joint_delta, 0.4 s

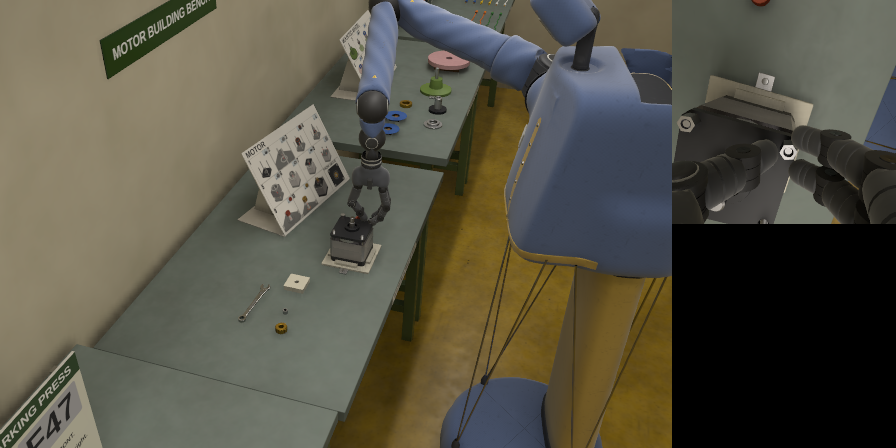R joints 106 32 -117 129 -67 -1 2, 562 -110 131, 0 1 -100, -100 -3 0, 9, tips 0 -16 177, 15 15 178, -15 15 178. Torso joints 752. Base. Camera 417 1676 1319, 11 -82 -56, -99 -14 0

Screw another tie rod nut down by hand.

R514489483501515505062499t500500500i500500500m500500500 B500500500
